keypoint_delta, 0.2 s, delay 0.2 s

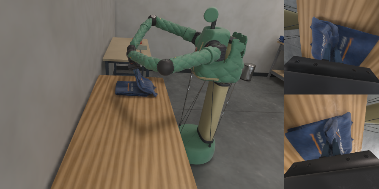R -15 710 1864, 28 96 1, 96 -28 3, 8. L -8 710 1701, 28 96 1, -96 28 -4, 8. Base. Camera 910, 3 47 88, 100 -6 0

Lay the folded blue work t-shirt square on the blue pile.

R465526498517497501508497501 L465527499517496501508496501 B500500500
